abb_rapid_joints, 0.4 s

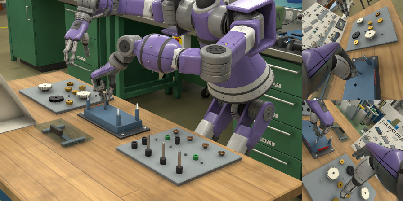R joints 107 79 -68 121 83 -66 18, 475 -268 162, 0 0 -100, 90 43 0, 96, tips 15 -12 123, 24 105 124, 6 106 125, -10 40 66. L joints 107 28 -82 101 72 -58 15, 509 -51 78, 0 0 -100, -50 86 0, 0, tips 15 -36 125, 17 -54 126, 6 -44 63, -10 -42 56. Torso joints 405. Base. Camera 1408 1311 662, -59 -73 -34, -78 63 1
T_ROB_R: MoveAbsJ [107.2,78.7,-67.7,120.9,83.0,-65.6,18.1], vmax, fine, tool0;
T_ROB_R: g_MoveTo 96.0;
T_ROB_R: Set_thumb [15.0,-12.3,123.0];
T_ROB_R: Set_index [23.9,105.4,124.3];
T_ROB_R: Set_middle [5.9,106.2,125.3];
T_ROB_R: Set_ring [-10.1,40.0,66.1];
T_ROB_L: MoveAbsJ [107.1,28.0,-82.0,101.4,71.9,-58.2,14.9], vmax, fine, tool0;
T_ROB_L: g_MoveTo 0.0;
T_ROB_L: Set_thumb [15.3,-36.3,124.6];
T_ROB_L: Set_index [16.6,-54.4,125.8];
T_ROB_L: Set_middle [6.2,-44.1,63.4];
T_ROB_L: Set_ring [-9.9,-42.1,56.1];
Set_torso [404.8];
Set_base [0.0,0.0,0.0];

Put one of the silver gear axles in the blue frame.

T_ROB_R: Set_thumb [14.9,-11.9,123.1];
T_ROB_R: Set_index [23.1,105.7,124.2];
T_ROB_R: Set_ring [-10.2,39.7,66.5];
T_ROB_L: MoveAbsJ [106.0,27.9,-82.4,101.3,70.8,-57.5,14.9], vmax, fine, tool0;
T_ROB_L: g_MoveTo 0.5;
T_ROB_L: Set_thumb [16.0,-45.0,121.7];
T_ROB_L: Set_index [17.4,-44.7,122.9];
T_ROB_L: Set_middle [6.2,-44.1,63.2];
T_ROB_L: Set_ring [-9.9,-41.7,56.8];
Set_base [-0.1,0.0,0.0];
